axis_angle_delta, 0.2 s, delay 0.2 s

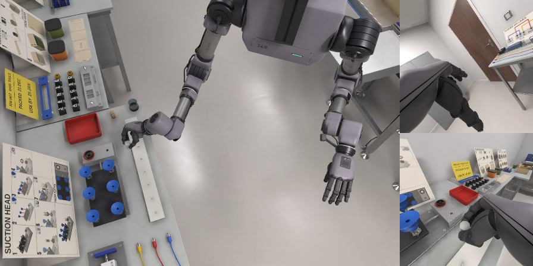R 419 -498 106, 45 -23 -86, -46 -89 0, 17, tips 15 29 124, 22 60 126, 5 61 125, -12 41 57, -27 38 52. L 399 300 221, 50 0 -86, -86 0 -50, 96, tips 15 12 123, 26 -105 124, 5 -106 125, -16 -106 122, -40 -102 103. Base. Camera 929 -8 1306, -48 -16 -87, -33 94 1

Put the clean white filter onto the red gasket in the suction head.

right position: 4.6 -8.8 0.4; rotation: 0.08 0.42 0.91 2.4; gripper: 0.2; thumb: 0.3 2.2 -0.7; index: -0.1 -1.4 -0.5; middle: 0.0 -0.9 -0.4; ring: 0.0 0.1 -0.1; little: 0.0 0.1 -0.1
left position: 0.0 0.0 0.0; rotation: 0.76 0.40 0.51 0.1
base: 0.0 0.0 0.0
